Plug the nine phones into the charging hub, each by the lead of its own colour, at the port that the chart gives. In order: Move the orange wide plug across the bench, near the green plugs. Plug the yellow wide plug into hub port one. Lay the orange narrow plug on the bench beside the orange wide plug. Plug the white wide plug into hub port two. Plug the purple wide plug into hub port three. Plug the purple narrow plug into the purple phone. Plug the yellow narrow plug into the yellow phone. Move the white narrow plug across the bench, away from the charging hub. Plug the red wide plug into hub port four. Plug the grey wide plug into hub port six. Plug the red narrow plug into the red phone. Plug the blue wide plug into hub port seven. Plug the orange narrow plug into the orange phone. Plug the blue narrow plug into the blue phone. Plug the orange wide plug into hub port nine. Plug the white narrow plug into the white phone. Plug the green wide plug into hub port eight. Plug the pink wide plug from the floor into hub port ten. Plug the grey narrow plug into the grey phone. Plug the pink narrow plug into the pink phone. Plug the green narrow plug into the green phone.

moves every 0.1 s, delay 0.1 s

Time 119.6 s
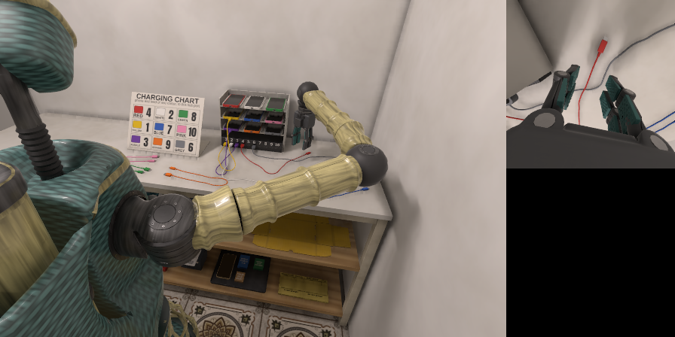C533 R561640526501600501567500426048e576595407

R511516509501502499500
R504511504
R500504501
hold
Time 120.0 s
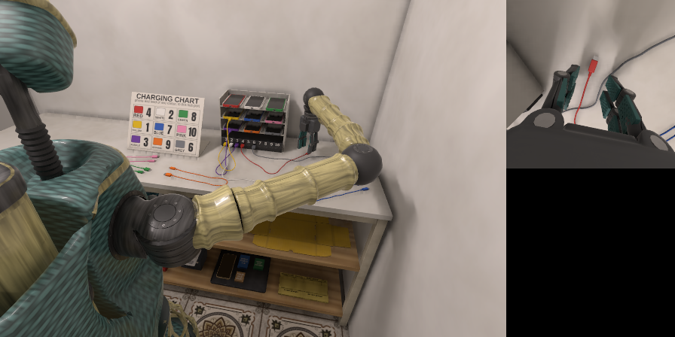C533 R566646529501600501565500424048e576596408

R499499500500500500500
hold
hold
hold
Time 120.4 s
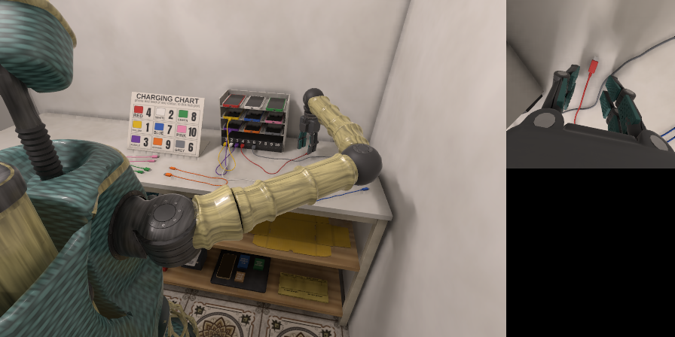C533 R566646529501600501565500424048e576596409

hold
R498498501
hold
R498499500
hold
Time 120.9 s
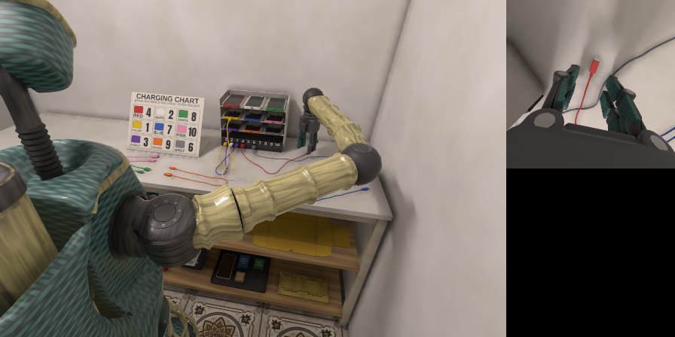C533 R565646529501600501565500424048e576596409

hold
R500503500500502500472
R500507501500504500500
R500511501500503500500
R500512501500502500500
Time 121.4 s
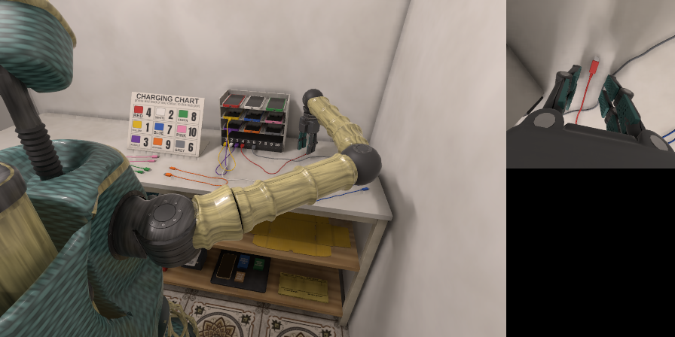C533 R566648529501600501562500422023e576597409

R500511500
R499509499
R499508499
R499506499
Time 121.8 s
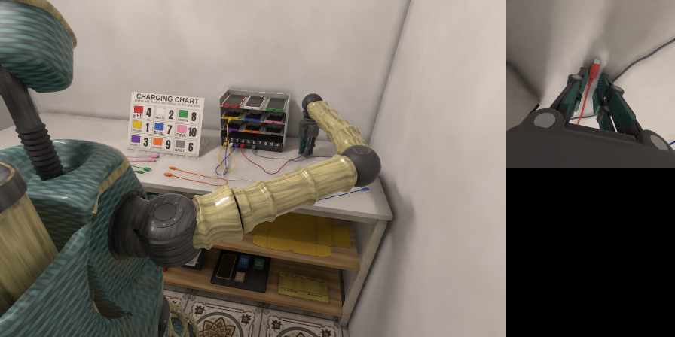C533 R566653529501600501561500421020e576598409

hold
R499503500500500500490
R499503500500500500490
R499503500500500499490
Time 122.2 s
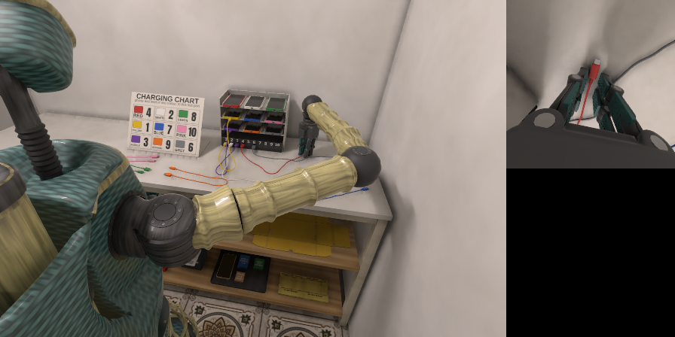C533 R566653529501600501561500421015e576598409

R499502500500500499496
hold
hold
R497498499
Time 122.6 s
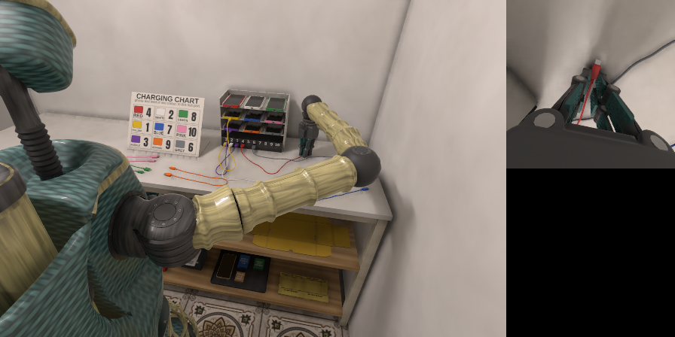C533 R566654529501600501561500421012e576598409

R494489496
R487480491500499500490
R477475486500496500500
R468476482500494500500
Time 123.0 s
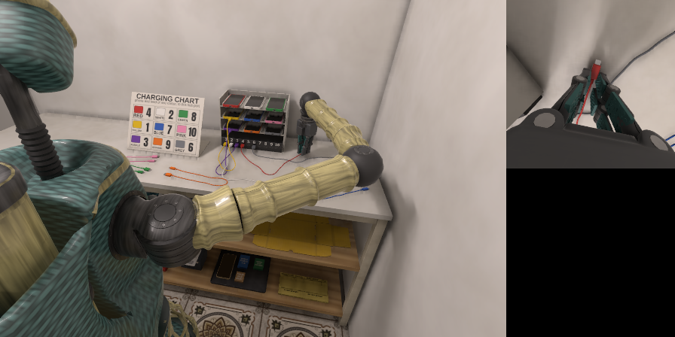C533 R560647526502600501563500423011e577596406

R464479479500493501500e504498491
R463480479500492501500
R463481480499492500500
R462481482499491500500
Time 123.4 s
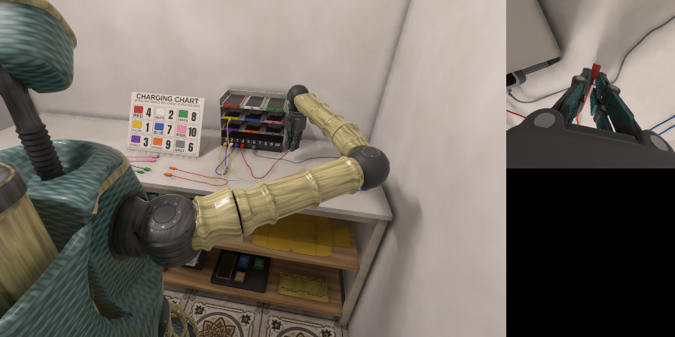C533 R544638518502600502572500430011e578594402

R460480483499490501500
R459479486499489501500
R458479489499489501500
R458478493499489500500e492492515
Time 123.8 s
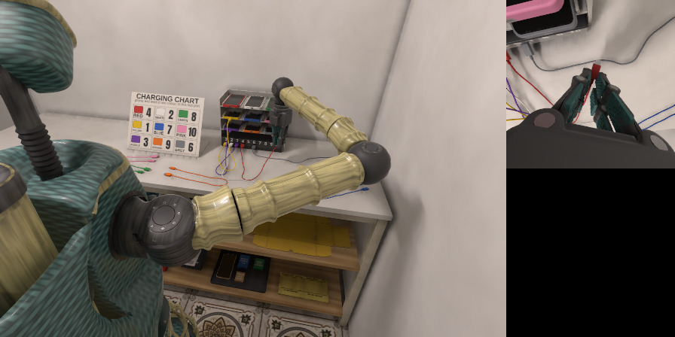C533 R526630512501600502582500443011e577590404

R459477497500489500500
R459478500500489500500
R458477502499489500500
R457478504499489501500
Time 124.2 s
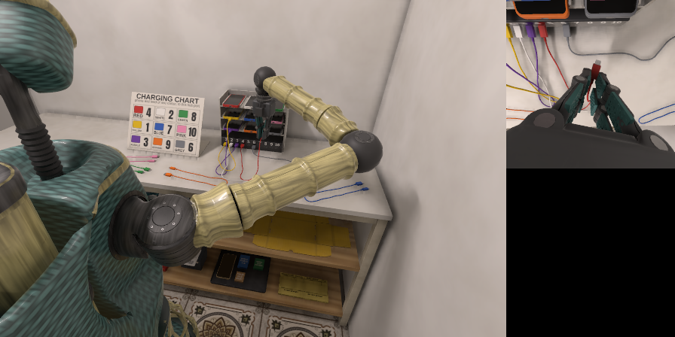C533 R509620512502600502590499457011e572585412

R457478506500490501500
R459478507500490500500e481488526
R461477510500491500500e479490528
R462477514500492500500e478488527
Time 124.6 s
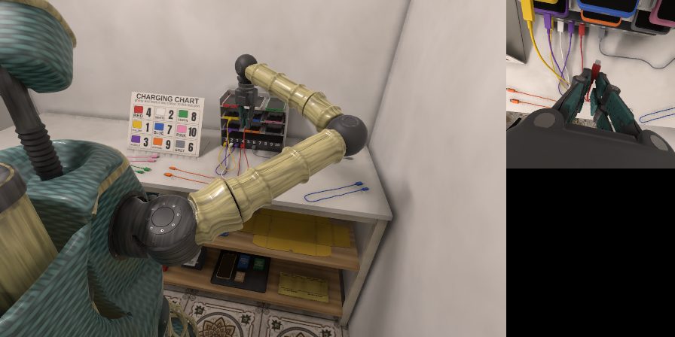C533 R491610516501600502596500471011e564579424

R463477517500492500500
R467480520501493500500
R473485522501495500500e476479519
R482491522500497500500e479478513
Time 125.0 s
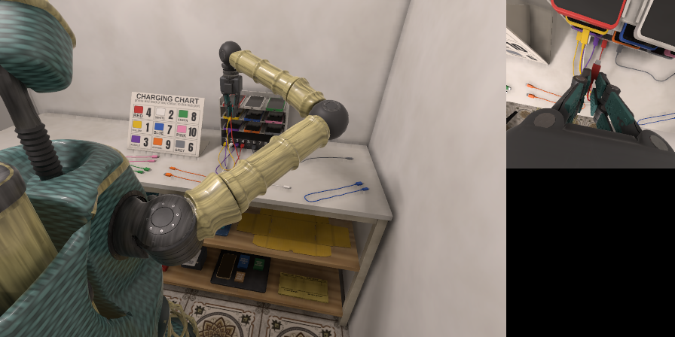C533 R477602525501600502598499481011e553571436

R490496519e485487510
R497500513
R500501506
hold
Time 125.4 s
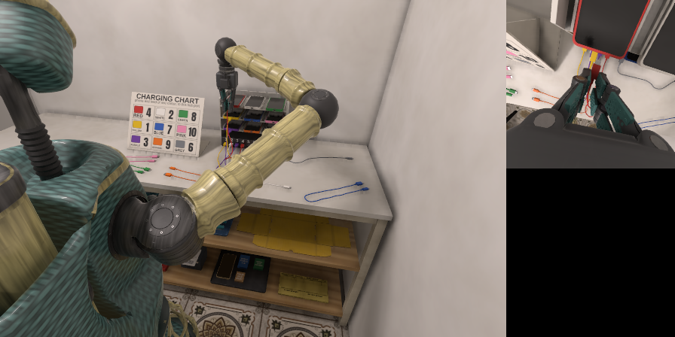C533 R475601531501600501598500482011e549568439

hold
hold
hold
hold
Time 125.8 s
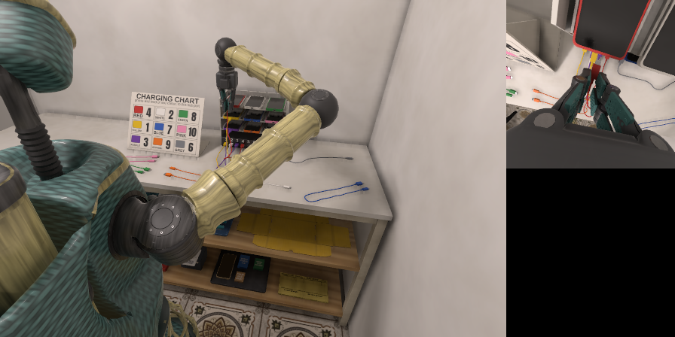C533 R475601531501600502598500482011e549568439

R500500500
hold
hold
R500500500
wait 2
R498499502
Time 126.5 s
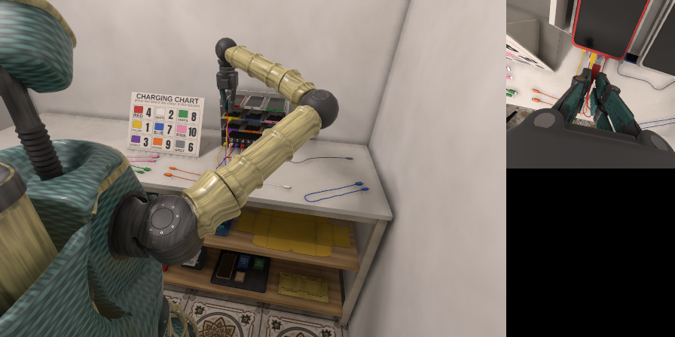C533 R475601531501600502598500482011e549568439

R497499503
R497500504
R499500505
R500500505
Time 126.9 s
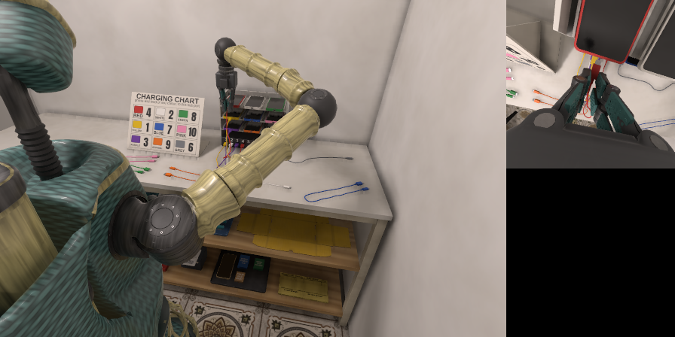C533 R474601533501600502598499482011e548568440

R500500505
R500501505
R500501506501500500500
R501501506
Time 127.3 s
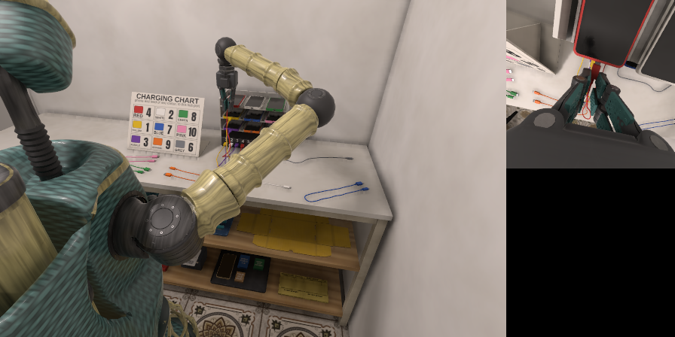C533 R474601535501600501598500482011e547568441

R501501507
R501501508
R500500501500500500500
R500501500501500500500
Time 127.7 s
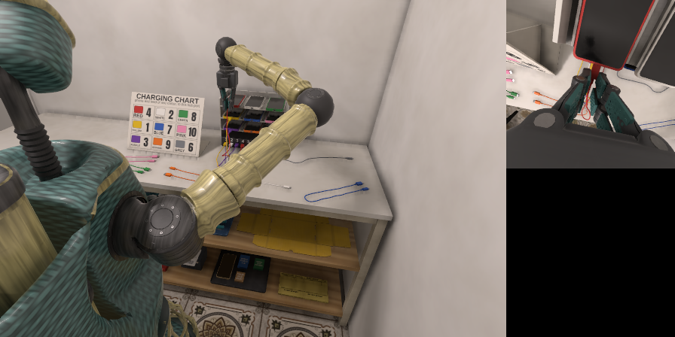C533 R475601535500600501598500482011e546568442

hold
hold
hold
hold
R500501501500500500514
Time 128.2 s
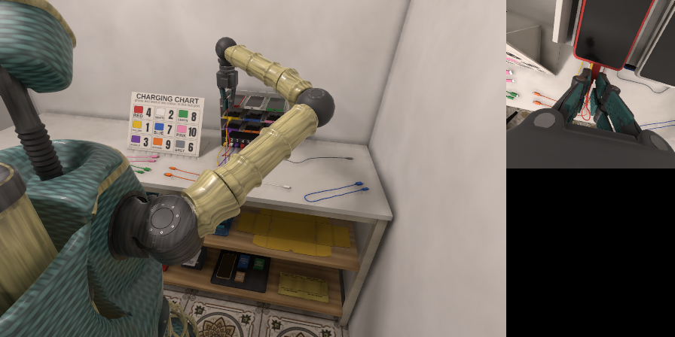C533 R475601535500600502598500482011e547568441

R500501501500500500505
hold
hold
hold
